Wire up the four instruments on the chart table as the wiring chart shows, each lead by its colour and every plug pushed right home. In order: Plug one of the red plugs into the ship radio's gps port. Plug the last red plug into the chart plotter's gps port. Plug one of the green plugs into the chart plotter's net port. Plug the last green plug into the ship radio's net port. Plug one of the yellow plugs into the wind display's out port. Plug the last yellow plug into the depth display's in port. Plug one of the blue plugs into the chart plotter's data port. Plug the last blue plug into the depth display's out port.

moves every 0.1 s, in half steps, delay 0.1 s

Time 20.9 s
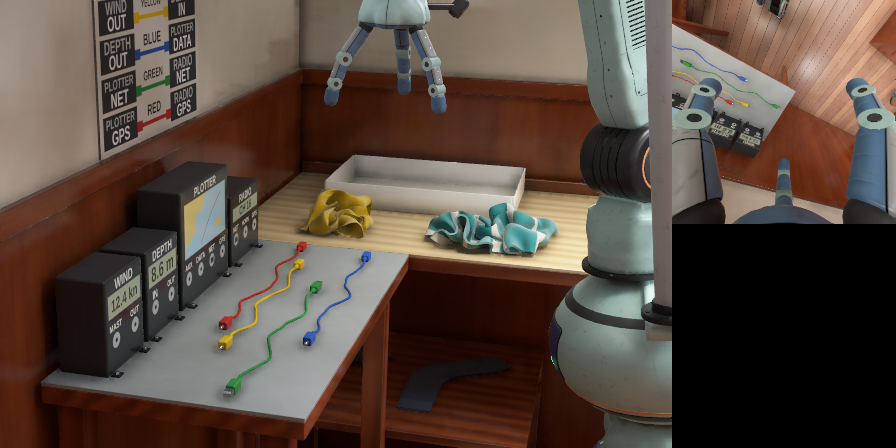C517 R519560597499600499473499404142t500418647i571541647m429541647e594500642

R456536505487524502500
R444544512484532504500
R431552519480542506500
R415562529476552507500
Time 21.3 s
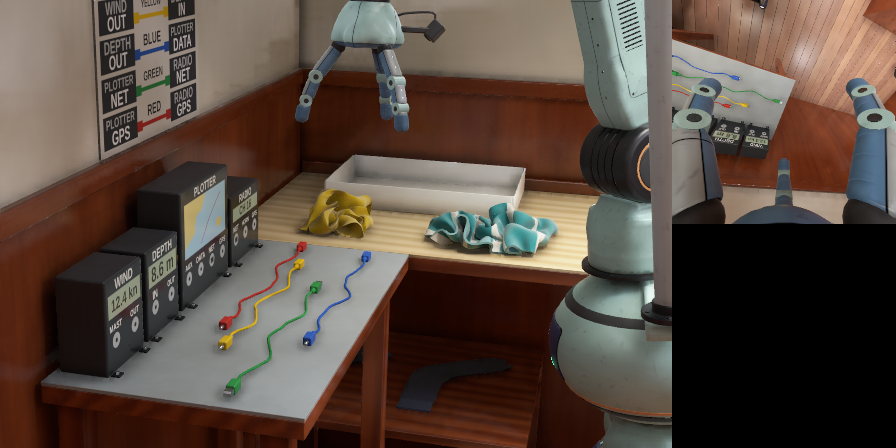C517 R508569598496599489455489412142t500418647i571541647m429541647e590501642

R403568545475560512500
R392574568473570513500
R389574593472578514500
R385578626472588517500
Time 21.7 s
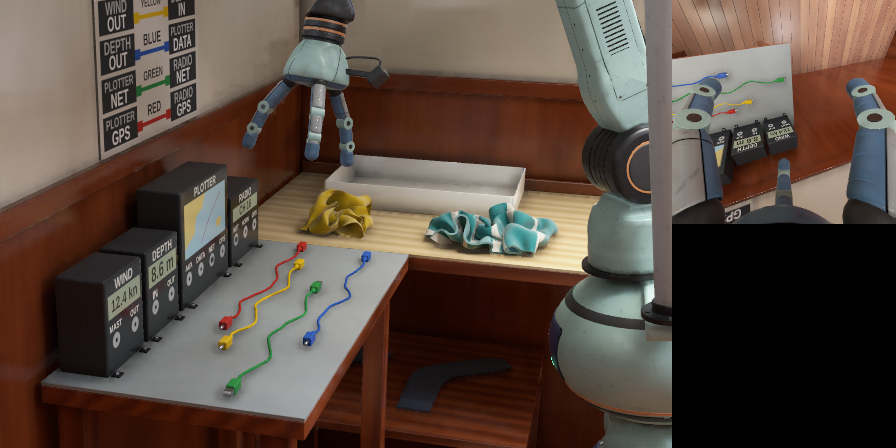C517 R486584610481595476421470446142t500418647i571541647m429541647e582503642

R389578660472596520500
R397580696472606523500
R419574720473612527500
R447566731478614531500
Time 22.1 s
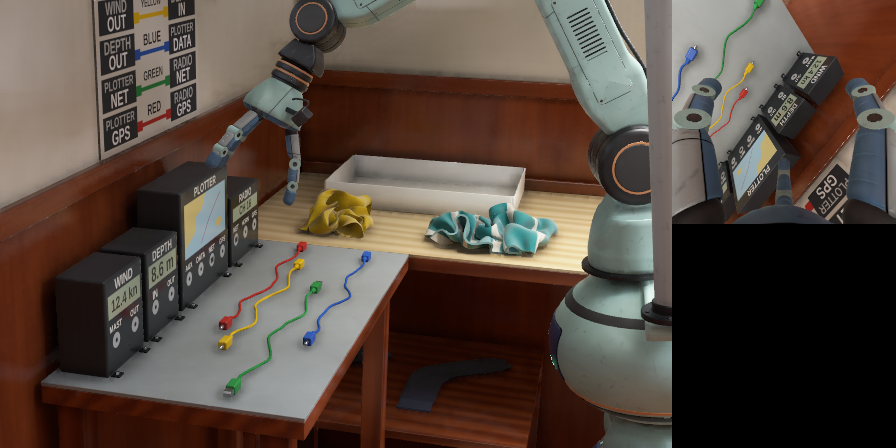C517 R463600646451585481413454518142t500418647i571541647m429541647e572508649

R480554727485612533500
R512546716492610531500
R545544703497608528500
R574540684505606524500
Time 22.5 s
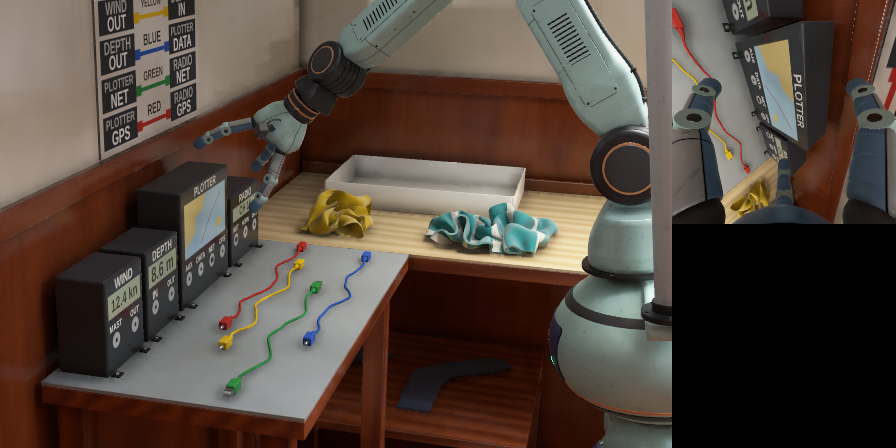C517 R460611695433571521466446577142t500418647i571541647m429541647e566512659

R599538664507606518500
R610532636509604514500
R602524602509596511500
R580516570509588511500
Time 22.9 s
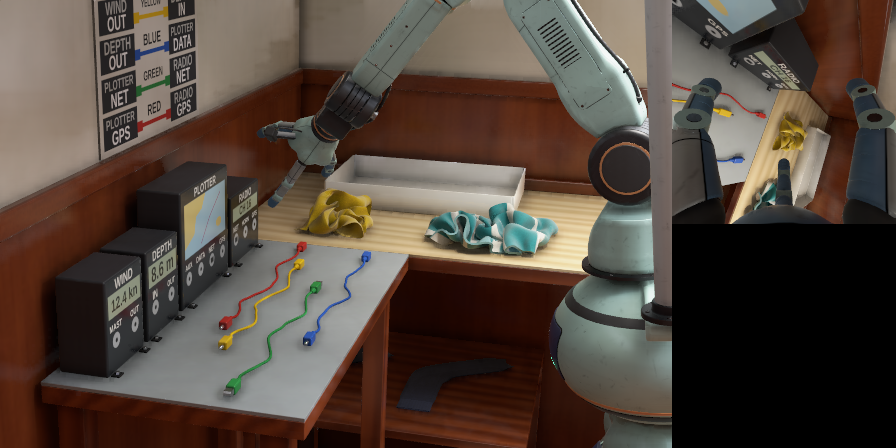C517 R481618729459562566535443575142t500418647i571541647m429541647e563515664

R550510540509580514500
R521508512506570517500
R501510493503562520500
R488510480502550518500
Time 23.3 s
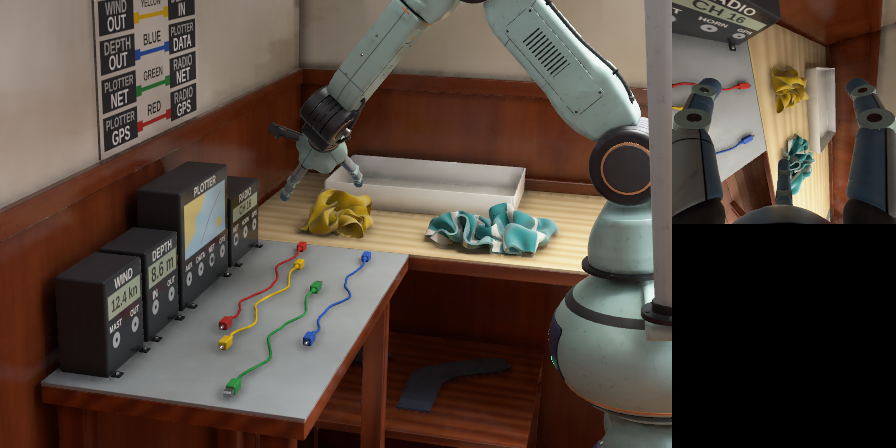C517 R491620737494557582574448542142t500418647i571541647m429541647e554522665

R484510476500540517500
R484508476500530514500
R488506480500522508500
R493504487500514506500
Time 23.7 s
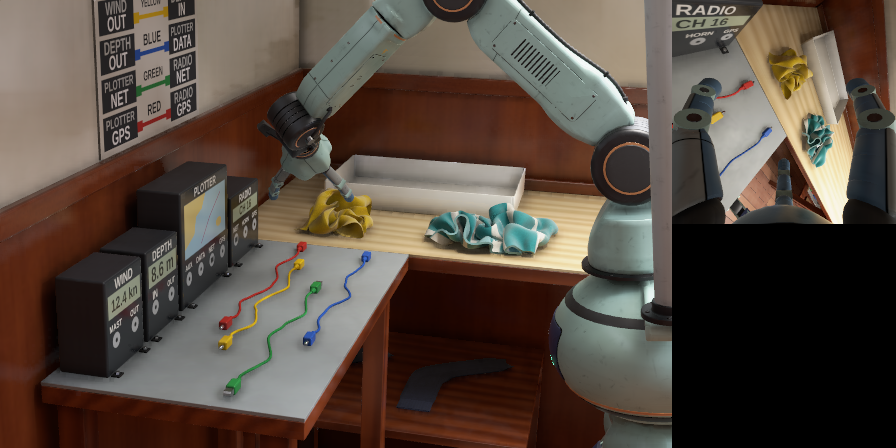C517 R489622732510557581589458518142t500418647i571541647m429541647e546529664

R497502494
hold
hold
R496514504t500507500i494497500m506497500
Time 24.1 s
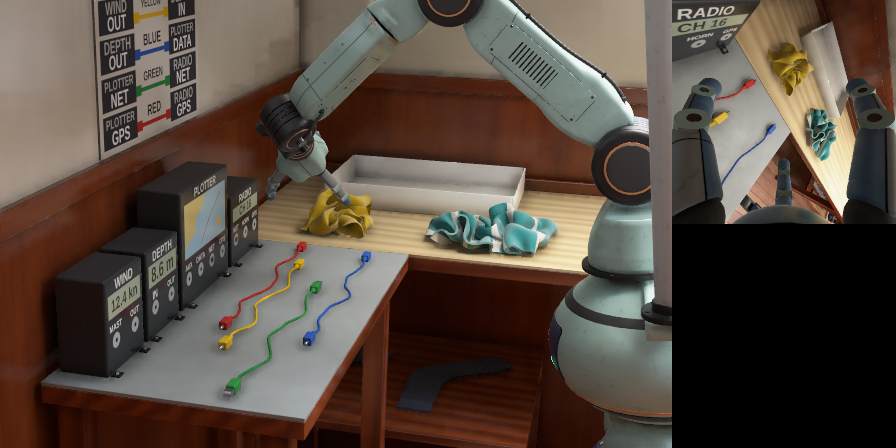C517 R488623731513557581590459514142t500418647i571541647m429541647e545531663

R489532509t500512500i490494500m510494500
R483548514t500511500i490494500m510494500
R480558520t500509499i491495499m509495499
R480568526t500506500i491495500m509495500
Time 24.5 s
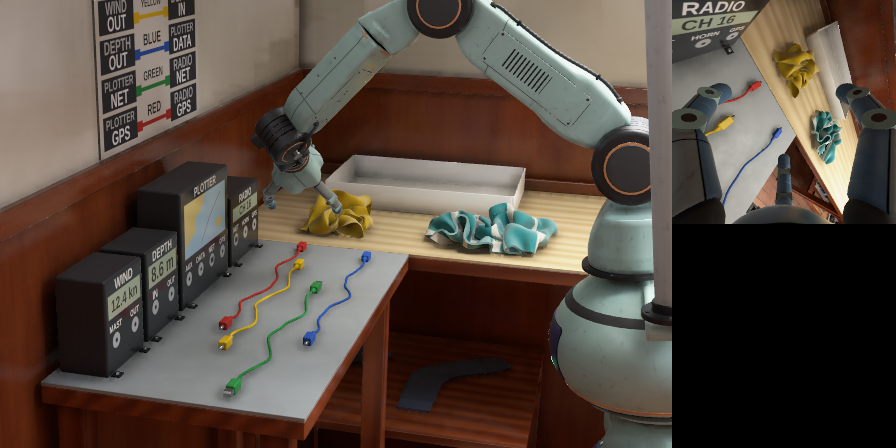C517 R486630733513557581590459514124t500430647i560535647m439535647e541536664

R483566528t500505500i490494500m510494500
R488558524t500505500i490494500m510494500
R493546518500498500500t500507500i490494500m510494500
R497532511t500508500i490494500m510494500
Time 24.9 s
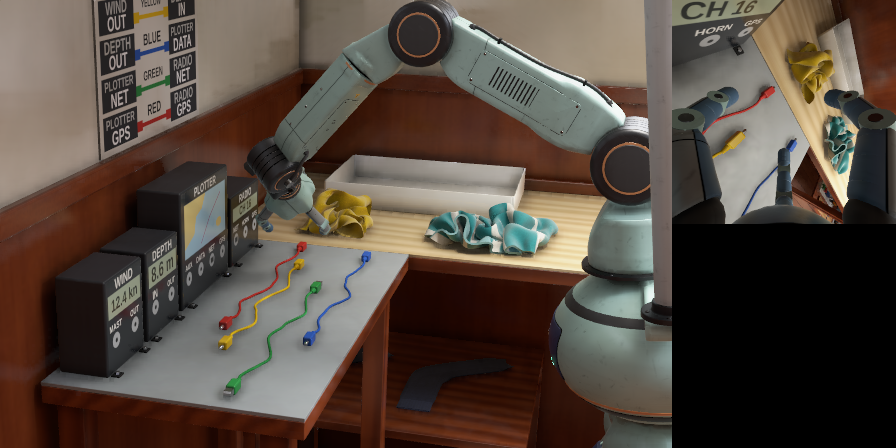C517 R482644739513557581590459514101t500437647i549528647m451528647e535547669

R500520508t500508500i490494500m510494500
R499510504t500508500i490494500m510494500
Rt500509500i490494500m510494500
Rt500509500i489494500m511494500
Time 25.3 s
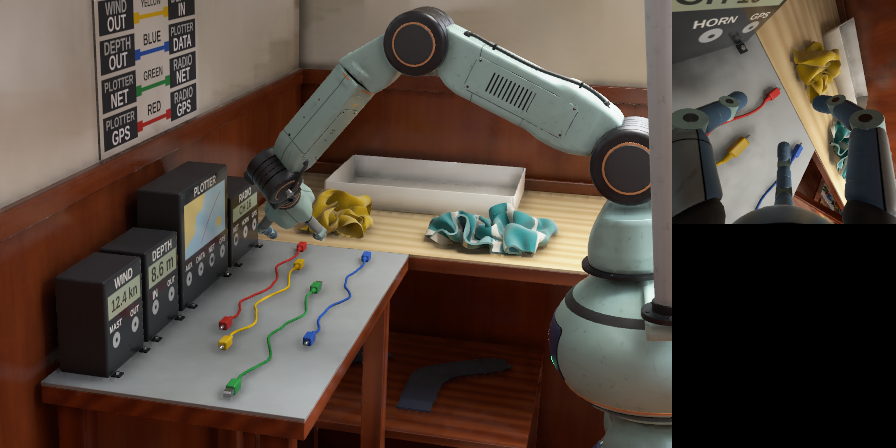C517 R482648740513557581590459515077t500447647i537521647m463521647e533551670

Rt500511500i489494500m511494500
Rt500512500i489494500m511494500
Rt500512500i490494500m510494500
Rt500512500i495497500m505497500
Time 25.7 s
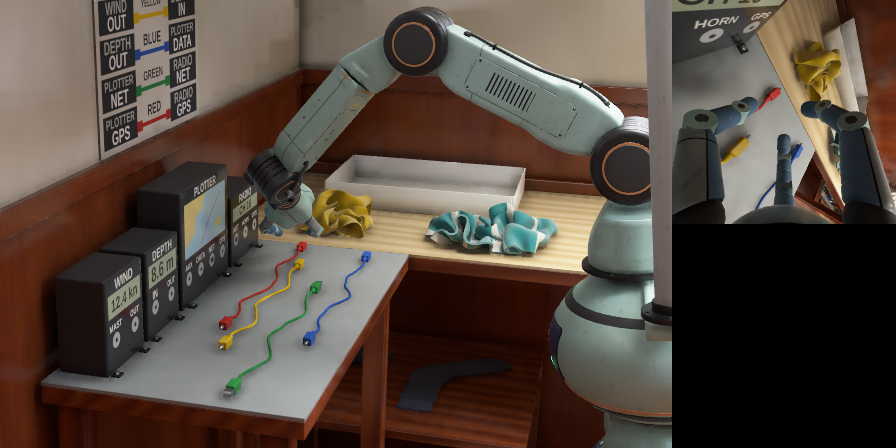C517 R482648740513557581590459515049t500461647i525514647m475514647e533551670

Rt500512500i496498500m504498500
Rt500504500i498499499m502499499
Rt500508497i487492494m513492494
R500502503t500505500i499500500m501500500
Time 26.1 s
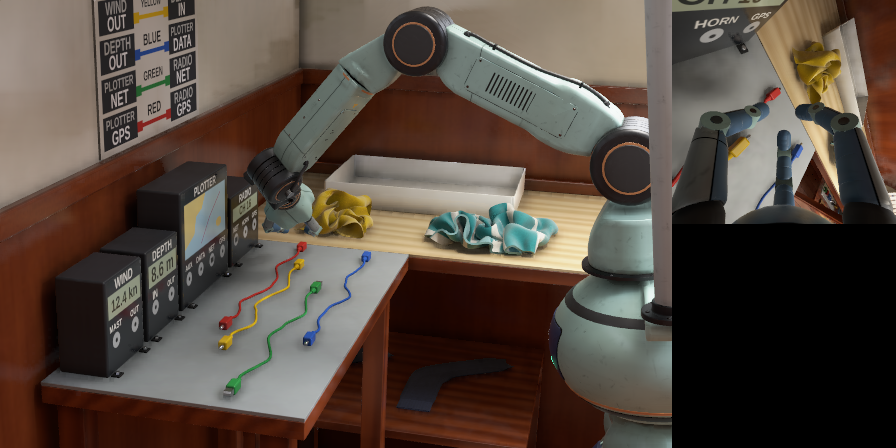C517 R482648740513557581590459515033t500472647i520512646m480512646e533551670

R502508516t500509497i491495496m509495496
R502516530t500514495i486492492m514492492
R502530544t500500501i505503502m495503502
R502540552500498500500t500495503
